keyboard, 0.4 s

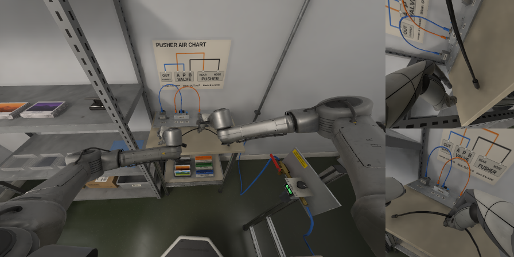R 38 518 519, -26 96 6, -9 -9 99, 0, tips 17 44 135, 18 55 135, 7 48 67, -11 46 60. L -199 602 513, -58 81 5, 5 9 -99, 12, tips 15 -31 134, 16 -71 136, 7 -47 80, -11 -43 71. Base. Head 3 44. Camera 670, 0 70 72, 100 0 0

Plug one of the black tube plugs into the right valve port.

R> a1 r25 w7 e2 l2 L> a2 r19 s3 i6 q4 l4
